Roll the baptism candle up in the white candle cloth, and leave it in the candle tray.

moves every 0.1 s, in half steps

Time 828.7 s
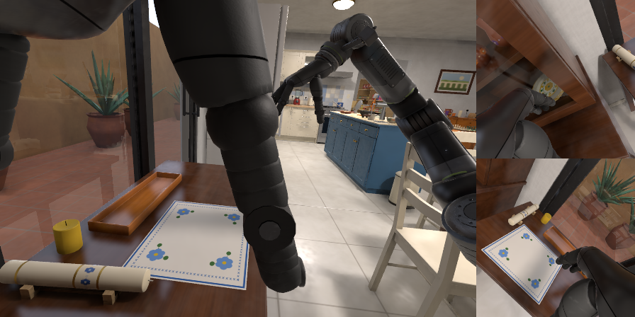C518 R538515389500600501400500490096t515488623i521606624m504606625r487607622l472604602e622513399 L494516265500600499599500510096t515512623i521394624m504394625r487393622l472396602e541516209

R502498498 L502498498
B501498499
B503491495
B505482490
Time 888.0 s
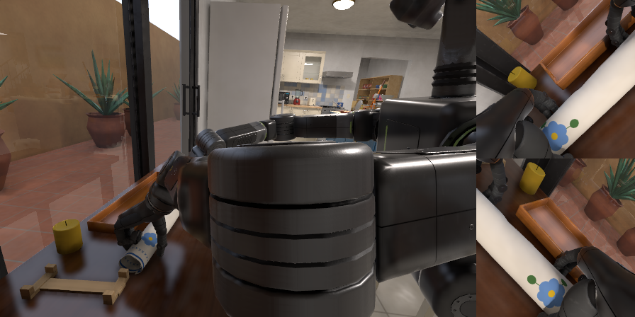C518 R457590408499600501401499485061t515508624i524585625m506584625r490540566l479539559e544530459 L455589356500600500596500473062t515491624i524415625m506415625r490460566l479461560e512520281

R504498501t500509500i500492500m500492500 L504498501t500491500i500509500m500508500
R506498499t500513500i500488500m500488500 L506498501t500488500i500513500m500512500
Rt500512500i500489500m500488500 L508498501t500488500i500511500m500512500
R506494499t500506499i500497499m500497499r500500499 L508496501t500496500i500502500m500502500
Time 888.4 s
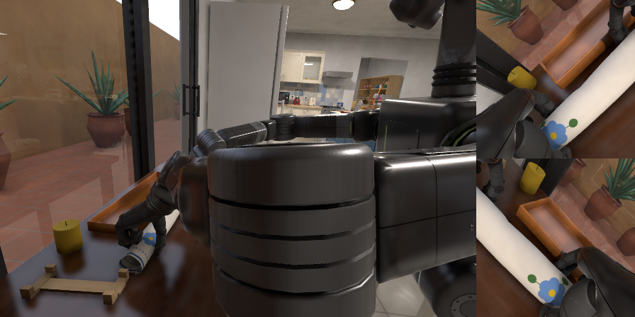C518 R458590408499600501401499485039t515519624i524574626m506574625r490540566l479539559e544530459 L455589356500600500596500473039t515481624i524426625m506426625r490460566l479461560e512520280

R506474499t501513498i499494499m500495499r500500497l500500498 L506478501t501489498i499505499m500504498r500500497l500500498
R504452499t501520495i499490498m500492497 L502454500t501481495i499510498m500508497
R501426504r500500497l501500497e497460506 L499426504500500502500t501481495r500500497l501500497
R496416512t501517496i499489498m499493498r500500497e497454504 L494412511r500500497e499456508
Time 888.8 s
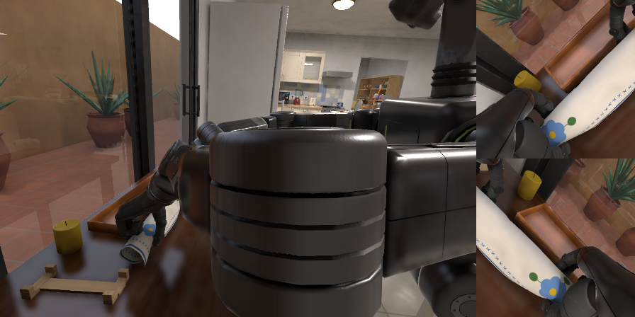C518 R458582408499600501401499485029t516526623i523572625m507569624r490540563l479539557e544526460 L456582356500600500596500474034t516476623i523426625m507428624r490460563l479461557e513516279

R476430537500502502500t500515496r500500497l501501497 L474426537500502502500t501483496i499511498r500500497l501499498e489464537
R456456562499502504500t500513497r500500497 L454454562499502504500t500486497i499510499m499506499r500500497l500500498e477486571
R441484582499502504500t499510498i500493499m500497500r500501497l500500498 L441482582499504506500r500500497l500500498e474504591
R437490588499502506500t499507499i500495500m501499501l500500498 L435492587501502506500t500487497l500500498e479510600
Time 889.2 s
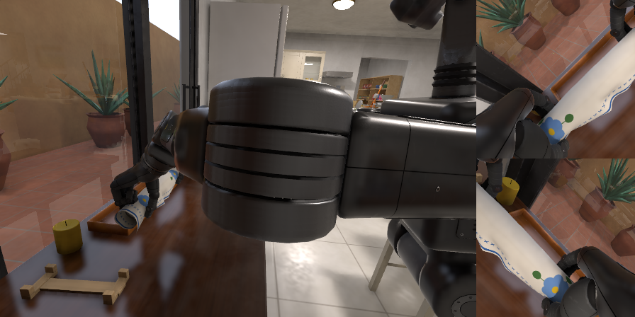C518 R451573418497600501401497486025t517527623i523569625m506566623r490541560l479540554e544522460 L448572367497600499596502472026t517472623i523429625m506432624r490460560l479460555e509512291

R438500590501502506500t499505500i500496500r500501497l500500498 L435498587501502506500t500490498i500508498m500504499r500499497l500499498e484516611
R440500588501502508500t499503500l500501498 L437500586501502508500t499494499i500507499m500502500l500499498e491522616
R443500585501502508500i500496499r499501499l500501499 L439500582501504508500t499496500i500505499m500501500l500499498e499526619
R448502575501502506500t499502499r499501501l500501501 L445504573501504508500t499498500i500504500m500500501r499499499l500499499e507528618
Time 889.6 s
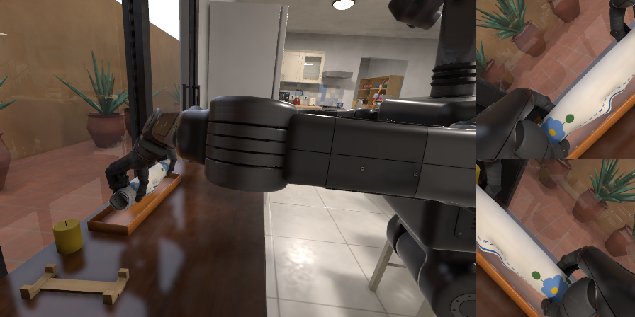C518 R438573436493600501401494488026t517527624i523569625m507566624r490541557l479540552e541524456 L434572385494600500595506471027t517473624i523430625m506433624r491459557l479459552e507515313

R461500557501502506500i500497500m500501501r500500503l500500502 L456502554t498498500r499499500
R476498539t499501500r500499504l500499503 L470500536t498499500r499500502l500500502
R493498517t498500500i500498500r500499504l501499503 L487498516501500504500t498501500i500503499m501499500r500500504l501501503
R501498504m500501500r500499504l501499503 Lt498500500r500501505l501502504
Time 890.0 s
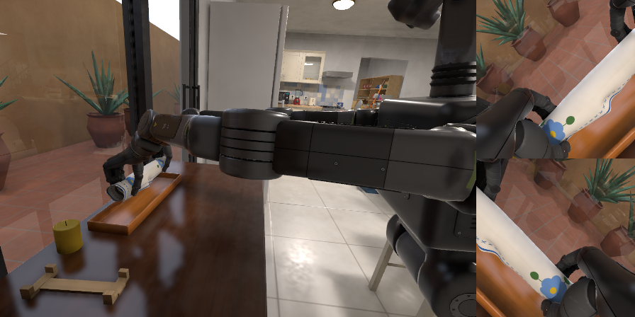C518 R431574445491600501401491489028t516525624i523568626m507567625r490541561l478540555e537524447 L427573394492600500595508470029t517475624i524430626m506433625r490459559l478459553e510519329

R504496499l501500503 Lr500501505l501501504
Rr500500502l500500502 Li500502500l500501503
Rr500500502
Lr500500501l500500501
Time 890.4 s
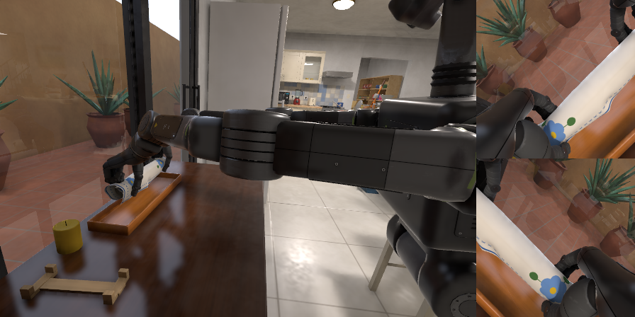C518 R431574445491600501401491489029t515524624i524569626m507568625r490540564l479540558e537524446 L427573394491600500595509470031t516476625i524430626m507432625r490460564l479461558e510519329

Lr500500501
R508494497 L505496497
hold
R508496497 L505496497
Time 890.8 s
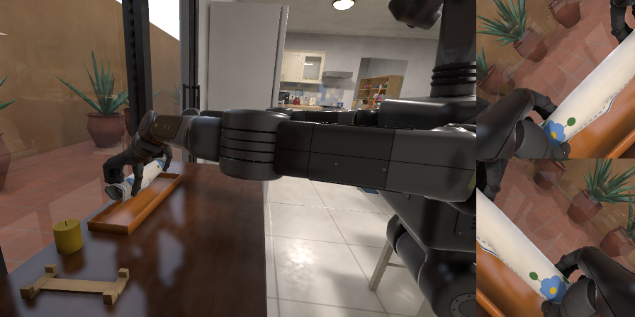C518 R432574445491600501401491489029t515524624i524569626m507568625r490540564l479540558e537524447 L427573393491600500595509470031t516477625i524430626m507432625r490460564l479460558e510519329

L505496497
hold
hold
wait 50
R503516496 L500518498
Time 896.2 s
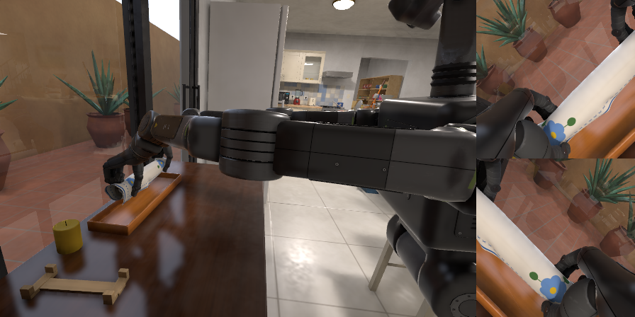C518 R432574445491600501401491489029t515524624i524569626m507568625r490540564l479540558e538524448 L427573393491600500595509470031t516477625i524430626m507432625r490460564l479460558e510519328

R503536496 L498540498
R503552496 L500554498
R505550497 L503550496
R507542495t500503500 L505540497
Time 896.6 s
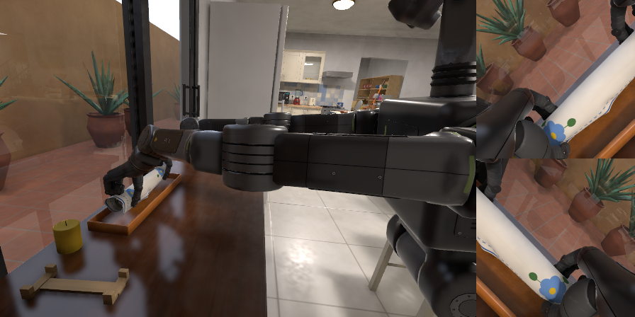C518 R431584445491600501401491489030t515524624i523569626m507568625r490540564l479540558e536529443 L427582393491600500595509470031t516477625i524430626m507432625r490460564l479460558e510525331

R509530495 L508532497
R508516497 L508516497
hold
hold
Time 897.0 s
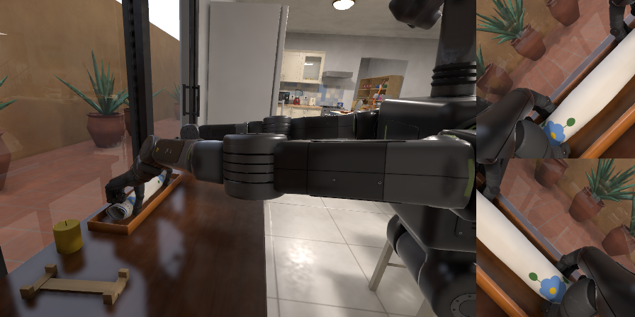C518 R432588445491600501401491489029t515524625i524569626m507568625r490540564l479540558e536531442 L428587393491600500595509470031t515477625i524430626m507432625r490460564l479460558e511527331

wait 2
L502496498
hold
Rt500501500i500499500m500501500l500500501 Lt500499500i500501500m500499501l500500501
R507498497t500496500i500504500m500506500r500500501 Lt500504500i500496500m500494501r500500501
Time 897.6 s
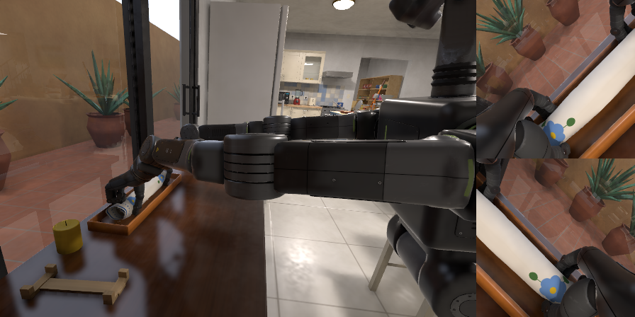C518 R432588445491600501401491489030t515524625i524570626m507568625r490540565l478540558e536531441 L427587393491600500595509470031t515477625i524430626m507431625r490460564l478460558e511527331

Rt500491500i500509500m500511500 Lt500509500i500491500m500489500
Rt500489500i500510500m500511500r500500501l501500501 Lt500510500i500491500m500489500r500500501
Rt500489500i500508499m500508500r500500501 L504496499t499508500i500493500r500500501
Rt500490500m500508501 Li500497500
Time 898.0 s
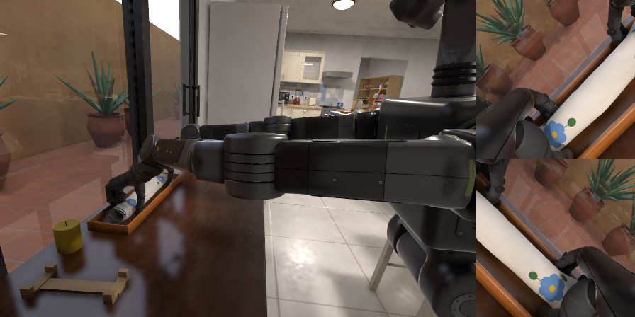C518 R432588444491600501401491489048t515515624i524580625m507576625r490540566l479539559e537531442 L428587393491600500595509470051t515487625i524420626m507421625r490460566l478460559e511527331

Rt500492500i500501500m499508501 Lt500501500
Lm499498500
Rm499507500
Ri500499500m500508500
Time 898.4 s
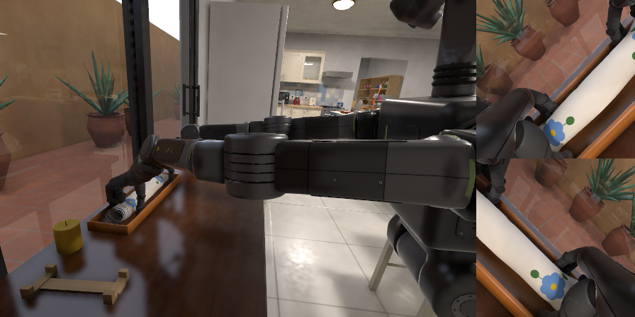C518 R432588444491600501401491489053t515512624i524581626m506578625r490540566l479539560e537531442 L428587393491600500595509470053t515487625i524419626m506420625r490460566l478460559e511527331

R504498499t500498500 L502496498
R504496499 L502494498
R504482499m500508501 L500482498
R505464497 L503466496
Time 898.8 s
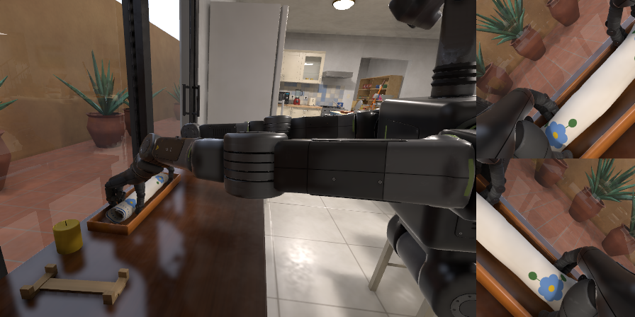C518 R432586444491600501401491489057t515510624i524581626m506585625r490540566l479539560e537531443 L427585393491600500595509470053t515487625i524419626m506419625r490460566l478460559e511527331

R507442497t500501500m500502501 L505444497m500501500
R511424496t500503500m500496500 L509426495e492458485
R525422494m500494500 L523424495e492450473
R544432492e531466575 L545432495
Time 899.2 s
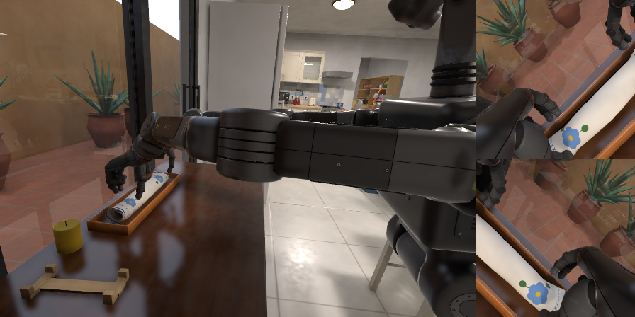C518 R434573444490600502401491489053t515513624i524580626m506582626r490540566l479539560e539526451 L430572393490600500595509470053t515487625i524419626m506419625r490460566l478460559e509519326

R562442493 L564442493
R582446490 L582446492
R593444487 L592448491
R595450488 L593452489e503458450
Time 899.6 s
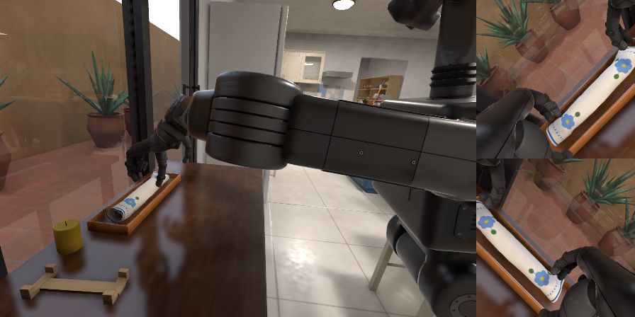C518 R450562442490599502401490489052t515513624i524580626m506580626r490540566l479539560e550519470 L446562391490599501595510470053t515487625i524419626m506420625r490460566l478460559e508509313

R582458492 L582460492e505462464
R561468495 L562470493
R541480496 L541480496
R519488497 L521488497
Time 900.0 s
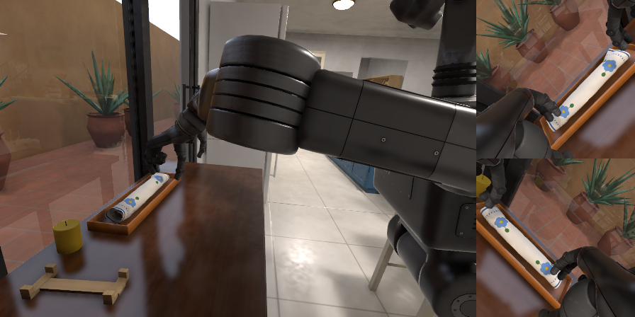C518 R462557441490600501401490489052t515513624i524580626m506580626r490540566l479539560e559516479 L457556390490600500595509470053t515487625i524419626m506420625r490460566l478460559e509503307

hold
R503496496
hold
hold
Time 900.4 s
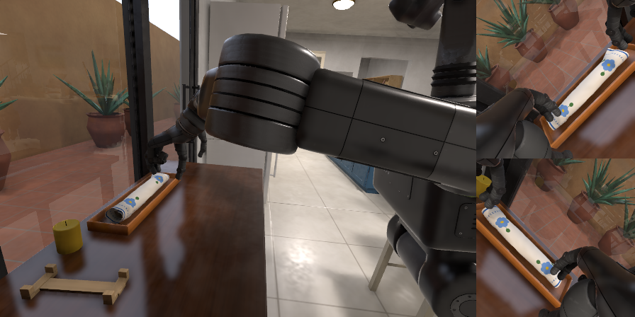C518 R462556441491600501401491489052t515513624i524580626m506580626r490540566l479539560e560516479 L457556390491600500595509470053t515487625i524419626m506420625r490460566l478460559e509503306

hold
hold
R498498498 L500498498
hold
R498498498
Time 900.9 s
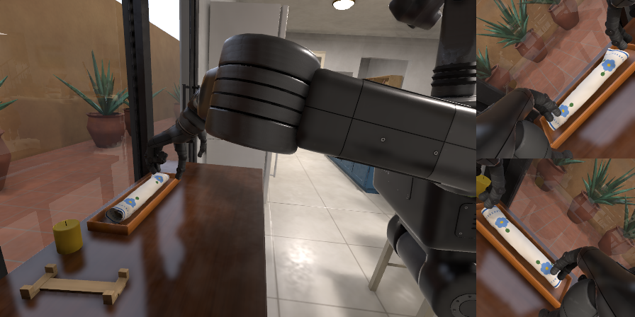C518 R461557441491600501401491489052t515513624i524580626m506580626r490540566l479539560e559516479 L457556390491600500595509470053t515487625i524419626m506420625r490460566l478460559e509503306

hold
hold
hold
hold
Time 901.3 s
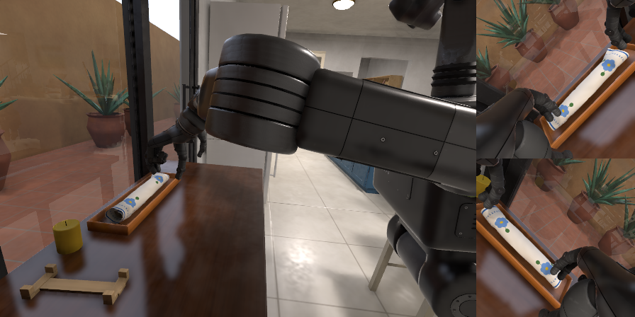C518 R461557441491600501401491489052t515513624i524580626m506580626r490540566l479539560e559516479 L457556390491600500595509470053t515487625i524419626m506420625r490460566l478460559e509503306

hold
hold
hold
hold
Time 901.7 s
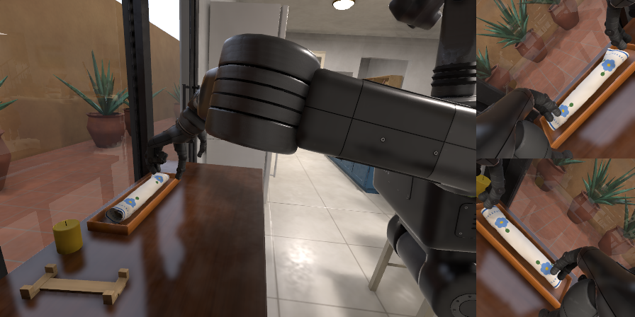C518 R461557441491600501401491489052t515513624i524580626m506580626r490540566l479539560e559516479 L457556390491600500595509470053t515487625i524419626m506420625r490460566l478460559e509503306

done
